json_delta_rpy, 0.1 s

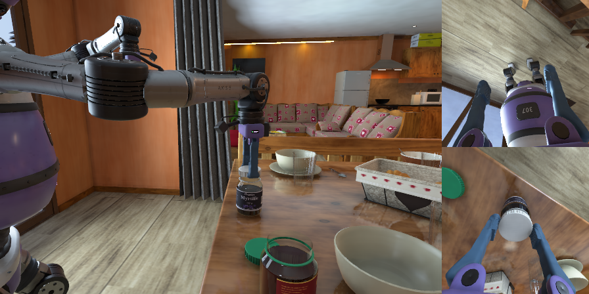R 569 -505 126, 2 1 -100, 51 86 2, 57. L 444 -10 343, 0 0 -100, 0 -100 0, 100. Camera 119 -955 317, 60 77 -21, 79 -62 0

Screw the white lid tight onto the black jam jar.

{"right": {"position": {"x": 0.4, "y": 0.3, "z": -0.8}, "rotation": {"roll": -0.1, "pitch": 0.2, "yaw": -6.2}, "grip": 0.47}}
